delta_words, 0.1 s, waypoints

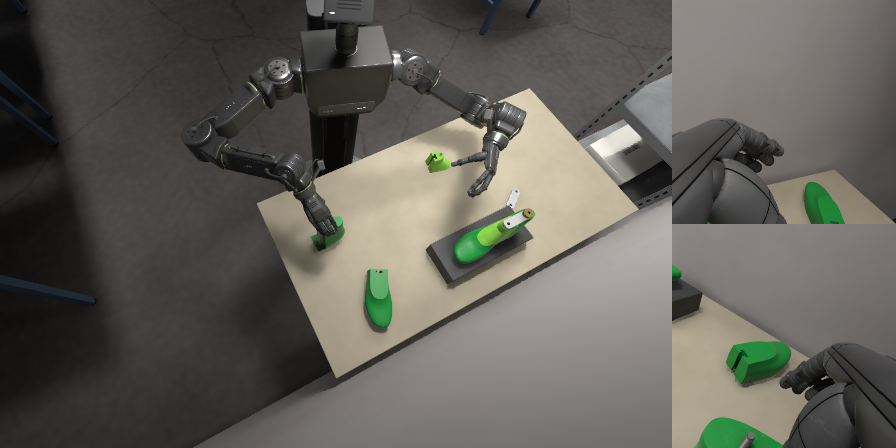R 6 911 375, 29 96 1, 45 -13 -88, 74, tips 13 -5 105, 17 80 107, 3 84 105, -11 85 102, -24 84 88. L 375 777 448, -78 54 -31, -29 13 95, 81, tips 13 10 103, 18 -89 104, 3 -89 105, -11 -90 102, -24 -88 86. Base. Camera 1099, 3 93 37, 100 -3 0

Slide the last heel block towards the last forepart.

R down 40 cw 1 close 1t500500500i500504498m500500500r500500500l500500500 L left 1 tipaway 0 B500500499
